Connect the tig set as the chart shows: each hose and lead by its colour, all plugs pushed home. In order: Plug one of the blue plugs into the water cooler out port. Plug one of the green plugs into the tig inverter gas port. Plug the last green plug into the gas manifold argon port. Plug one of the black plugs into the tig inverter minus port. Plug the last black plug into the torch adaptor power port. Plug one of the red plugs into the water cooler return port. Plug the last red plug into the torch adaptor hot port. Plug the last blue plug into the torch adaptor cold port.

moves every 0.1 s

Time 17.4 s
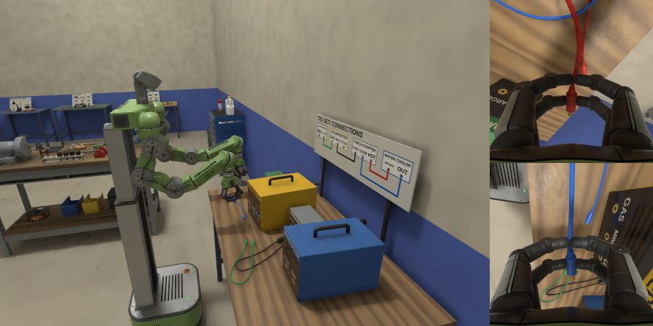C520 R481681588509600503592491539000t518491631i518506631m482512629r482486630e405649574 L489683682504600503432500573000t518510630i518495631m482487629r482513629e409641673

R501445484498491482500 L492455508503503488500
R501446484498492480500 L492454507504503486500
R502446484497491478500e483491495 L492454507504503484500e491500500
R503446484496491478500 L491455507505503483500e483506500
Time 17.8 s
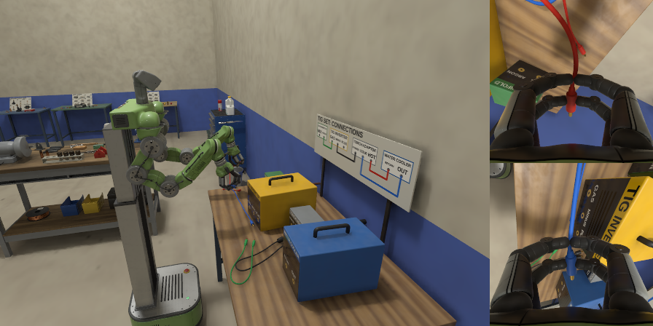C520 R484655581539592504577465552000t518491631i518506631m482512629r482486630e399646572 L486661686526596508437511577000t518510630i518495631m482487629r482513629e402641673

R503445485495492479500 L491456508505503482500
R503445484494493480500r500530478 L491455508506502483500
R504447484492493481500 L493455509506502484500
R504448484491494482500i500469472 L493456509506502485500
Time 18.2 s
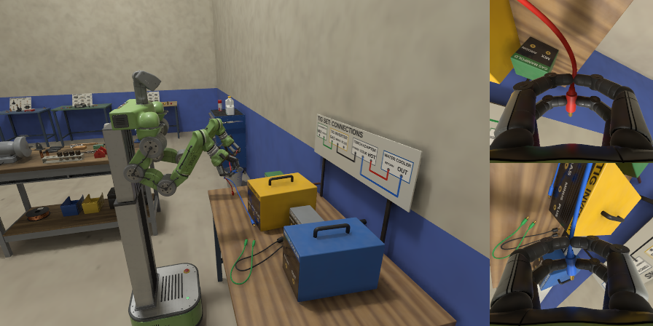C520 R487631574564577503558449564000t518491631i518506631m482512629r482486630e398645571 L483642689550585515443519580000t518510630i518495631m482487629r482513629e395643673

R504448483491495483500t500520483 L494456510507503486500
R503447483490495483500 L494455510507503486500
R503448483489496484500m500472479e520494497 L494455509507502486500e499499502
R502449484489497484500 L494455508508501486500
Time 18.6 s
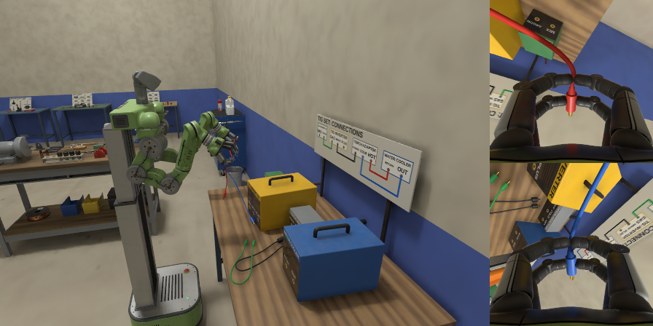C520 R490608568580559499540447575000t518491631i518506632m482512629r482486630e404642570 L481623693567572520451522584000t518510630i518495631m482487629r482513629e394642674

R503450485488498486500e511497498 L494456508508501487500e509499504
R503448485488499486500i500468471 L494455509509502488500
R503446485488499487500 L493455510509502488500
R504445485488499487500 L493454510509501488500
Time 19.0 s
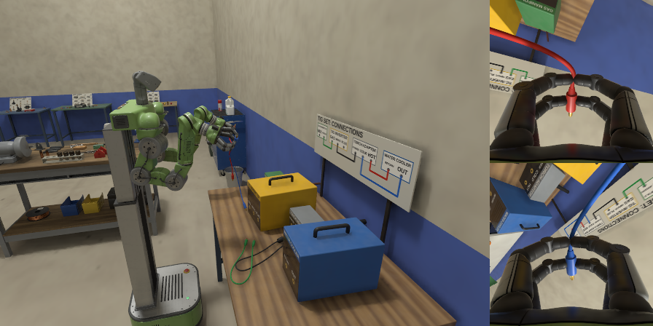C520 R492585561591542493528454584000t519491631i518506632m482512629r482486630e412635569 L479605697579556526456520588000t518510630i518495631m482487629r482513629e398641675

R505447484488500488500 L494453509509501489500
R506448483489501488500 L496453508509500489500
R505448483489502489500 L496455508509500490500
R503448483489502490500 L496456508509500491500
